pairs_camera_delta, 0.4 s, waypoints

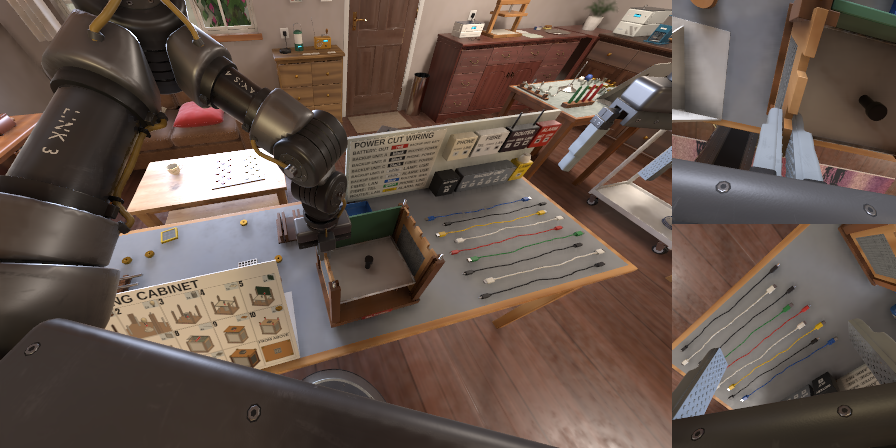R 450 -94 368, 0 64 77, -98 -16 13, 110. L -27 72 538, 0 65 76, 96 -20 17, 6. Base. Head 12 50. Camera 1454, 0 -64 -77

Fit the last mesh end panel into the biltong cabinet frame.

R: position x=-1 y=-1 z=+0 rotation rx=+0.0 ry=+0.0 rz=+0.0 | L: position x=-1 y=+7 z=+10 rotation rx=-0.1 ry=-0.1 rz=-0.1 grip=-5 | base forward=+0 left=+0 turn_left=+0.0
